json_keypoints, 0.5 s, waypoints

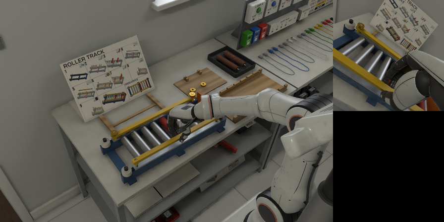R 551 7 108, 0 2 -100, 100 2 0, 13, tips 22 49 176, 33 84 177, 8 84 177, -15 61 80, -31 59 73. Base. Camera -122 564 1106, 58 -42 -70, -59 -81 0
{"arm": {"points": [551.8, 4.4, 228.4, 534.8, 6.7, 108.4, 568.2, 7.4, 108.4], "thumb": [21.6, 49.3, 175.6], "index": [33.5, 84.3, 177.1], "middle": [8.1, 83.7, 177.0], "ring": [-14.7, 61.2, 79.6], "little": [-31.0, 59.3, 72.6]}, "base": [0.0, 0.0, 0.000]}

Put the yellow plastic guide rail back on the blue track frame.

{"arm": {"points": [552.2, 5.7, 214.1, 542.1, 6.6, 94.1, 562.1, 7.0, 94.1], "thumb": [22.5, 77.2, 165.7], "index": [31.5, 70.1, 172.0], "middle": [8.1, 69.5, 171.0], "ring": [-15.0, 61.8, 79.1], "little": [-30.3, 59.1, 72.6]}, "base": [-0.1, 0.1, 0.000]}
